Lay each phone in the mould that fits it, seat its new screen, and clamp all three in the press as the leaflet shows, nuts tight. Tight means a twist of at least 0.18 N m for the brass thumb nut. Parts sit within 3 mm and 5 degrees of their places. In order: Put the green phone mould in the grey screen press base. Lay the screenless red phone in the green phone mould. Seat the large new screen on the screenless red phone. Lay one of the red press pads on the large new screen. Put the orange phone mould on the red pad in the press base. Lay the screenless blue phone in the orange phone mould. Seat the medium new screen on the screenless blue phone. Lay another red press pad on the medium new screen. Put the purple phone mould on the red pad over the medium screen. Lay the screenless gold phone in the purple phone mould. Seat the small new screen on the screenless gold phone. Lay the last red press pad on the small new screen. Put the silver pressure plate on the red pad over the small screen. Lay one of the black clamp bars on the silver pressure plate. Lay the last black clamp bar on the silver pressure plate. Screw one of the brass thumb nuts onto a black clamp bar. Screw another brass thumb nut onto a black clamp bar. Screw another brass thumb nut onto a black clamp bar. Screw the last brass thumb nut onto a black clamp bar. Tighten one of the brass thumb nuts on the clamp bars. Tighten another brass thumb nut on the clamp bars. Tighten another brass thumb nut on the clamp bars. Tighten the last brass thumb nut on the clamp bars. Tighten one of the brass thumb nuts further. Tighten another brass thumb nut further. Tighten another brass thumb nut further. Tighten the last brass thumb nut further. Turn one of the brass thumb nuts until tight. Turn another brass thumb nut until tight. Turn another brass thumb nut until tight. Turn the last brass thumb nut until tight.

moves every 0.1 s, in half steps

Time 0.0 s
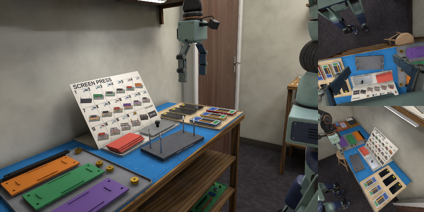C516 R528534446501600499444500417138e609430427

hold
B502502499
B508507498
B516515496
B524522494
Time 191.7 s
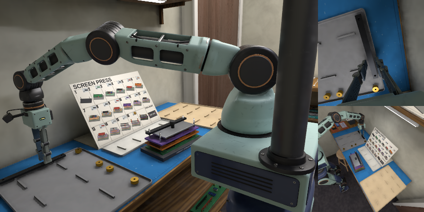C516 R393598442499600498423500564030e469501407

R500512500
R500506500
hold
hold
R500500500500500500470
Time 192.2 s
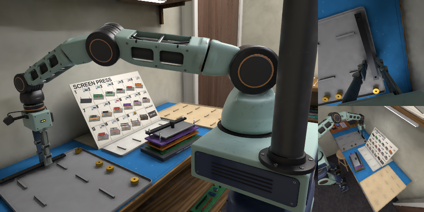C516 R394599442499600498423500564030e469502407

hold
hold
hold
hold
hold
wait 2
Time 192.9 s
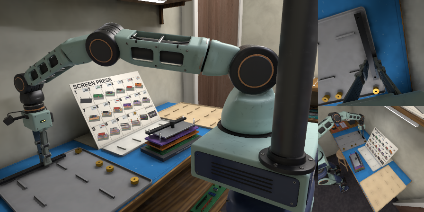C516 R394599442499600498423500564019e469502407

R500488500
R498472501
R500444500
R504422500500502500500
R512406501
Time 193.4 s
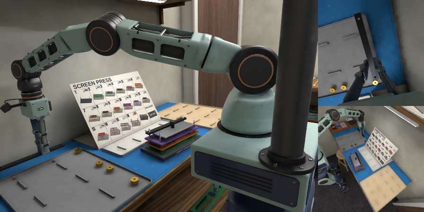C516 R394586442498600499424500565019e470495406

R527402504500502500500
R549414509
R571432512499504498500
R589456518
R599476524e550420484
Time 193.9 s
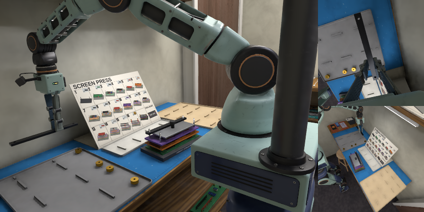C516 R409568444498600499425499566019e481471402

R603490527499502498500
R601496528
R603498531501502497500
R604496528501504497500
R605496526
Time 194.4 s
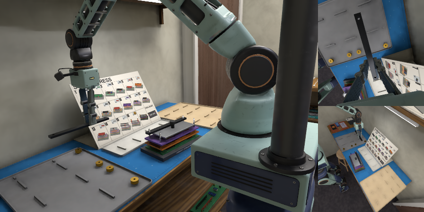C516 R439567453498600499427500568019e495454401

R607496527499502498500
R607498527
R604498524499502498500
R601500523
R602500525500502500500
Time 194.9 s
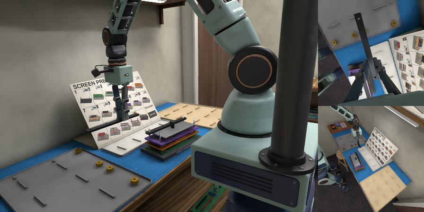C516 R468567459498600499428500569019e509444403

R600500526500502500500
R602500525499504498500
R604502524
R604502524
R604500524500502500500
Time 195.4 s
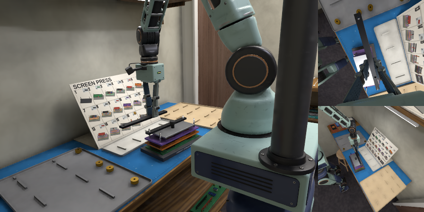C516 R496567466498600499429500571019e522438406

R601500523
R601500523501502497500
R600504521501504497500
R586518520
R567534518
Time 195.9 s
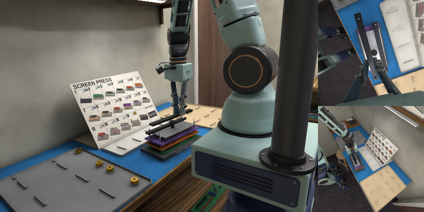C516 R522570472498600499431499572019e531436410

R539534512
R513524504
R502514499
R499508498
R500504500
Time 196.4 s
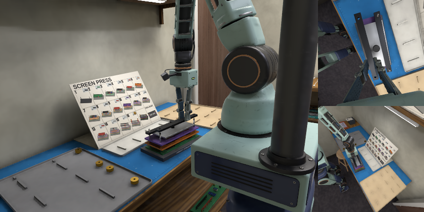C516 R525575473499600499431500572019e529438415

hold
R500500500
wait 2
R499506498
R499510498
R499512498
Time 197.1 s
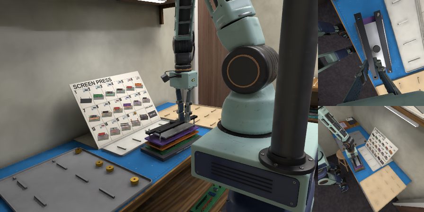C516 R525577472499600499431500572019e528438416

R500508500
R501504502
R501502502
R498502501
R496500502
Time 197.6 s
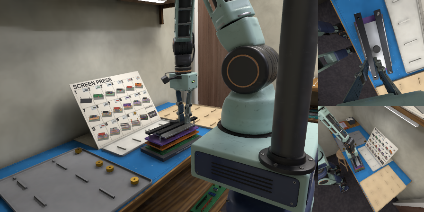C516 R525578473499600499431500572019e527439417

R496500500
R497500499
R499500498
R501500497
R504500498
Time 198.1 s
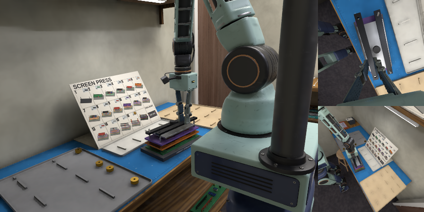C516 R525578472499600499431500572019e527439417

hold
R503500501498500501500
R501500502
R499500503
R497502499
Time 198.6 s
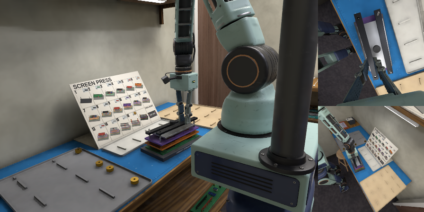C516 R525578473499600498431500572019e527439417

hold
hold
hold
R500504500
R500510500
R500514500
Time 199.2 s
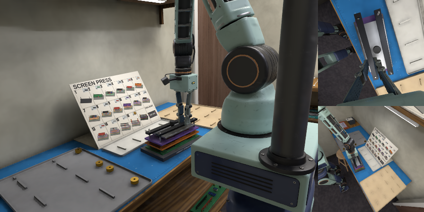C516 R525580472499600498431500572019e527440418

R500512500
R500510500
R500508500
hold
hold
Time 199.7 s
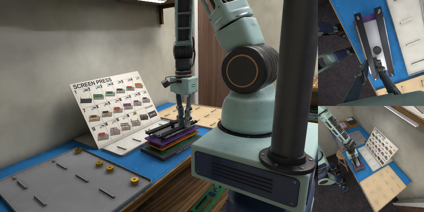C516 R525582473498600498431500572019e526441420

hold
hold
hold
R500500500500500500500
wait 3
R500500500500500500515
R500502500500500500503
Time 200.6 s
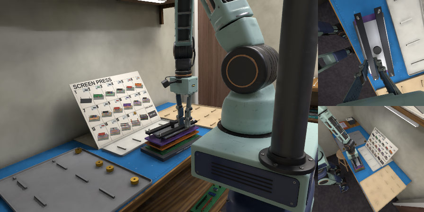C516 R525582473498600498431500572022e526441420

R500504500
R501504497
R503500492
R504500494
R504500500
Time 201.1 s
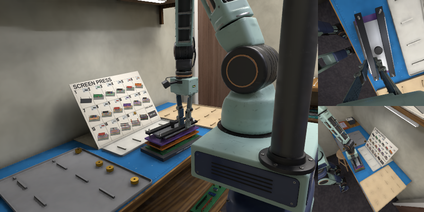C516 R525582472498600499431500572023e526440420

R503500505499500498500
R495500512
R489500510
R489500501500500500506
R493500499
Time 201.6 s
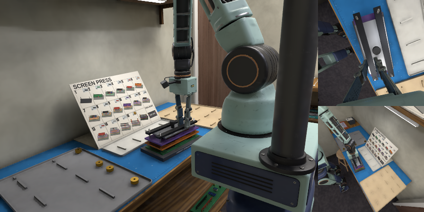C516 R524582473499600498431501572025e525441420

R499500498
R505500497
hold
hold
hold
hold
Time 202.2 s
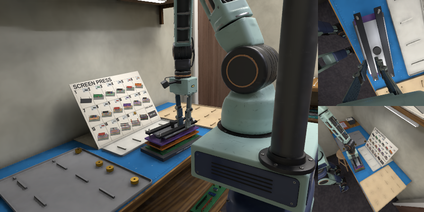C516 R524582473499600498431500572029e525441420

R500488500
R500472500500500500509
R500450500500494500500
R495434498500488500500
R474440497500484500500
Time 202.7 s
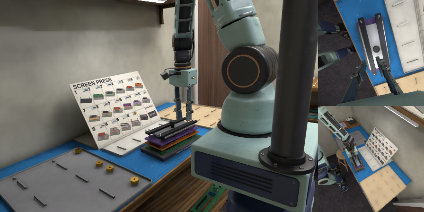C516 R524574473499600499429500570038e530437413

R446458496500484500500
R419480494499482498500
R402494491499482498500
R394502490500482500500
R391502492501482502500
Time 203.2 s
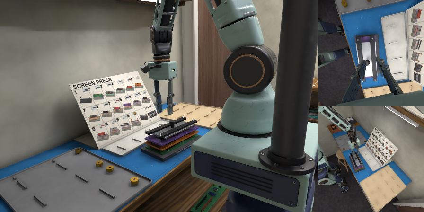C516 R502567471500600499417500556038e525437409

R393502491498482501500
R394502489498482501500
R394502489501482502500
R395502492501482502500
R395500492501482502500
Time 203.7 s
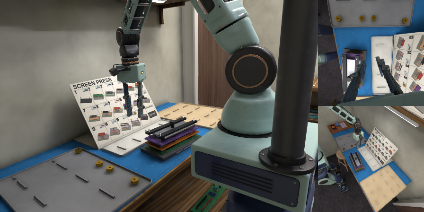C516 R473567468500600498409501541038e512444410

R396498494501482502500
R397496491499482503500
R397498491499482503500
R394500493501482502500
R394502493501482502500
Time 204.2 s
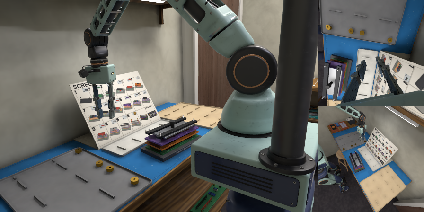C516 R444567467500600498403501525038e498454412

R394502493501482502500
R397504491501482502500
R405518489501482502500
R424540491499482503500
R453570495499482503500
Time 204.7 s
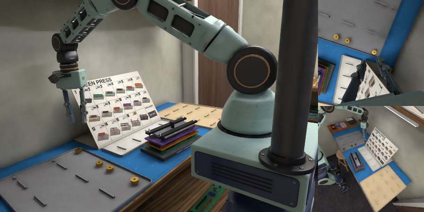C516 R420569464501600498401501510038e485470415

R479594499501482502500
R495596498501484502500
R500586500501486502500
R501558502501492502500
R503532501
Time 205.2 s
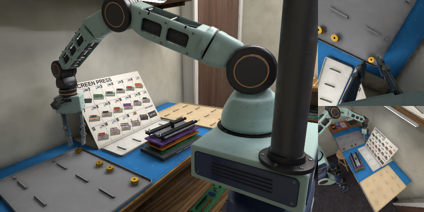C516 R415592464501600498400501496038e479482418

R503514501
R503510501
hold
hold
hold
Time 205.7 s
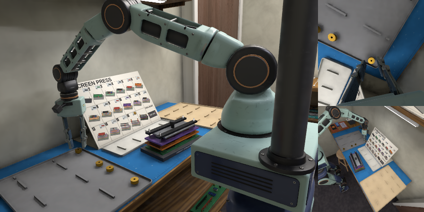C516 R415595464500600498400500495038e479483419

hold
hold
R499506503
R498512505
R498516505
R498516501
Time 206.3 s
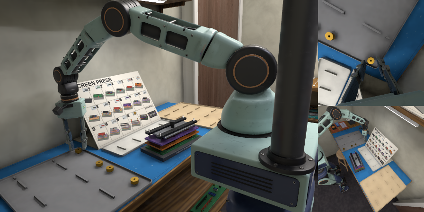C516 R415598465500600498400500495038e478485419

R499516498500498500500
R500514500
hold
hold
R500504500500500500463
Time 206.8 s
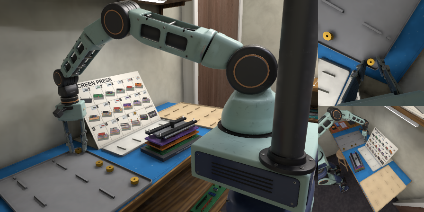C516 R415600464500600498400500495038e478486420

hold
hold
hold
hold
hold
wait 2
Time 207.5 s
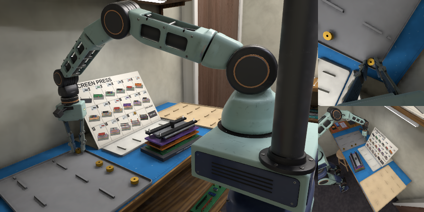C516 R415600465501600498400501495023e478486420

R500492500
R498474501498496501500
R499444503500472500500
R501420502500442500500
R507404496500422500500
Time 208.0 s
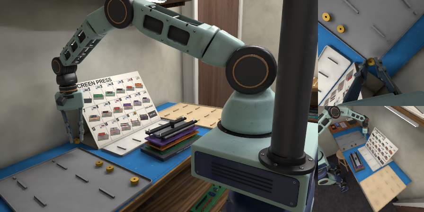C516 R414586465500600498406500466023e481480420

R520402495500412500500
R542410490499408498500
R564422486499406498500
R585444482499406498500
R597466480499406498500
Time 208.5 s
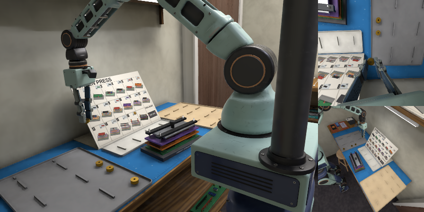C516 R429566460501600500466500406023e497458420

R605484477499406498500
R606494474499406498500
R605498472499406498500
R604500475498406496500
R605500477498404496500
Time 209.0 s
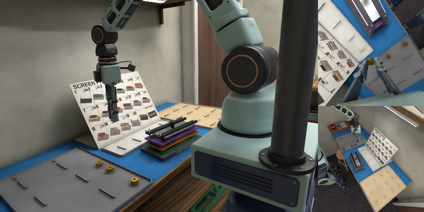C516 R457565452501600501551500414023e519443418

R603498478499406498500
R606500478499406498500
R604502479499406498500
R604502479499406498500
R600506477499408498500
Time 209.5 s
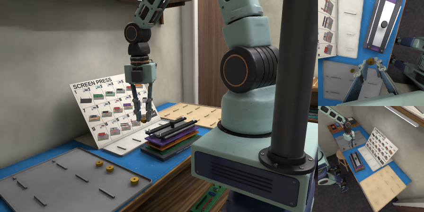C516 R487565445500600502599500484023e538434411

R585522478499416498500
R565538483499428498500
R538536492499458498500
R514526497500486500500
R502516499
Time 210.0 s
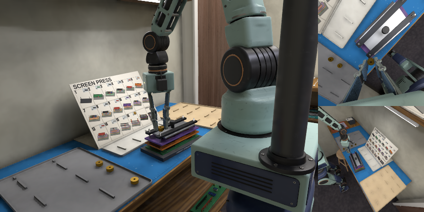C516 R500573442499600501596500527023e542433410

R500510500
hold
hold
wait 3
R499500503
R499502507
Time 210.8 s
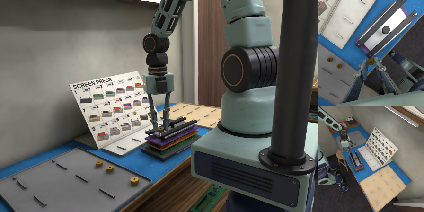C516 R500574442499600502596500527023e542434411

R498502510
R497502513
R497502513
R496502511
R497502508
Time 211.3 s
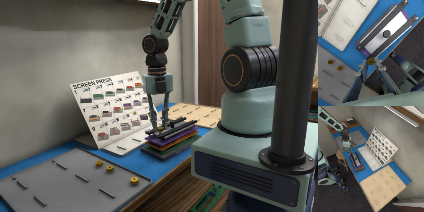C516 R499575445499600501596500527023e541434414

R500506504
R501510502
R500510500
R500510500
R500496500
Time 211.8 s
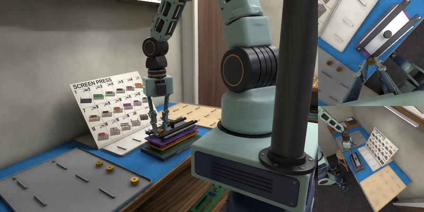C516 R499577445499600501596500527023e540435416

hold
hold
hold
hold
hold
R503500501
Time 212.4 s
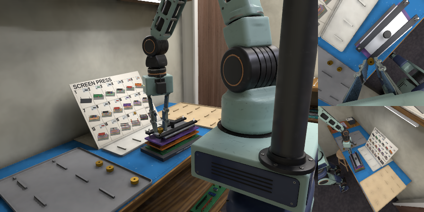C516 R499576445499600502596500527023e540435415

hold
R501502502
R499502503
R498502501
R497502499
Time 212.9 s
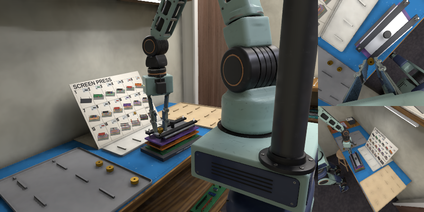C516 R499576446499600501596500527023e540435416

R498502496
R500502496
R503500496
R505500497
R504500500
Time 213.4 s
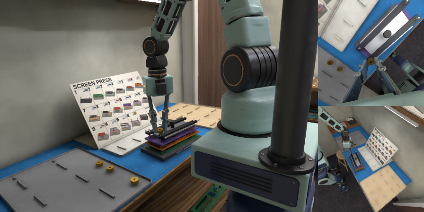C516 R499576445499600502596501527023e540435415

R504500503
R504502503
R500506500
R500510500
R500510500
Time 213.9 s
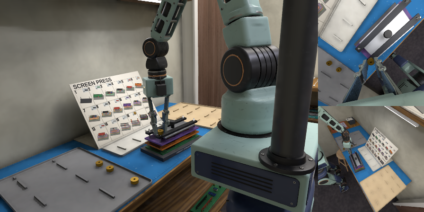C516 R499578445499600502596500527023e540435416

R500508500
R502508499
R500500500
hold
hold
hold
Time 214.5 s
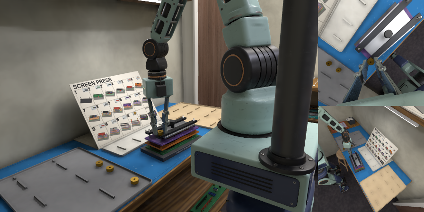C516 R499578445499600502596500527023e539436417

hold
hold
R500500500500550500500
R500500500500600500500
R501502502500618500500
R501502502499620498500
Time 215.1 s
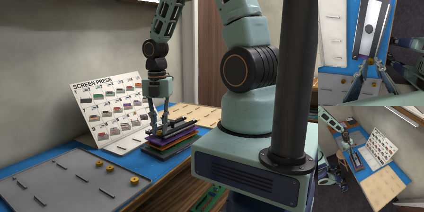C516 R498578445500600502595500470023e537435415

R501502502499622498500
R501502502500620500500
R501500502502620499500
R501500502499620498500
R503502501499620498500
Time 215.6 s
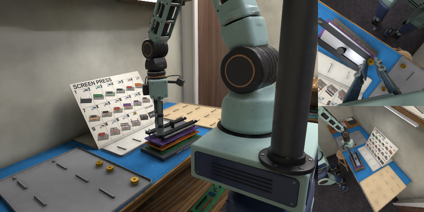C516 R496578448502600500502500400023e533435412

R503502501500620500500
R503502501500618500500
R503502501499620498500
R503502501499620498500
R503500501500620500500
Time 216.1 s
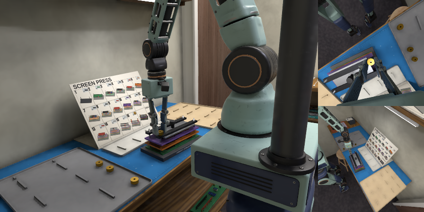C516 R498578449501600498411500454023e529436408

R504500498500620500500
R504502498499620498500
R504502498499618498500
R502502499499620498500
R502502499500622500500
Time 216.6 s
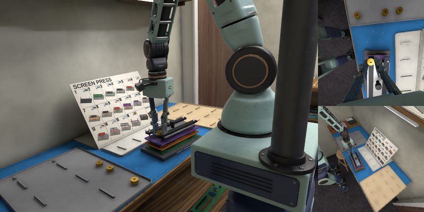C516 R500578449498600498420500561023e525436404

R502502499500620500500
R502502499499618498500
R502502499499620498500
R502502499499620498500e468510471
R502502499499620498500
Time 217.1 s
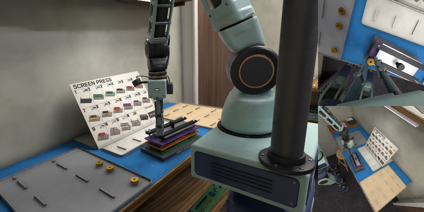C516 R501578447498600500509500600023e519438398

R502502499501620497500
R502502499501618497500
R502502499500618500500
R502502499499612498500e441530454
R502502499499570498500e446530460
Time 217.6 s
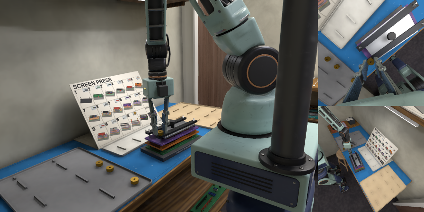C516 R499578445499600501595501531023e508442390

R502502499501524497500
hold
hold
R503502501502498499515
R503502501500498500513
